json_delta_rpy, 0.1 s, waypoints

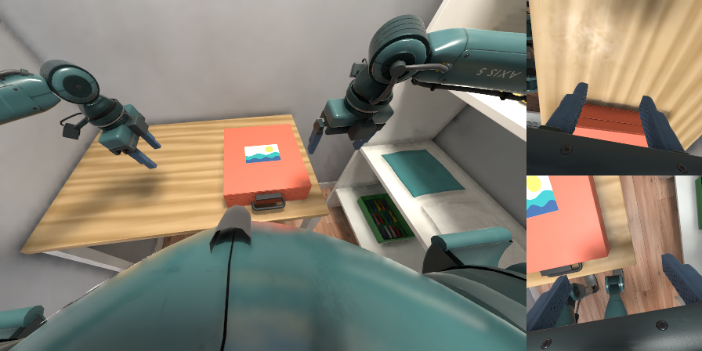R 386 -220 242, 18 0 -98, 0 -100 0, 105. L 479 248 182, 8 -17 -98, 100 2 8, 60. Base. Camera 103 -10 534, 60 -8 -80, -13 -99 0

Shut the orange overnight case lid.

{"done": true}
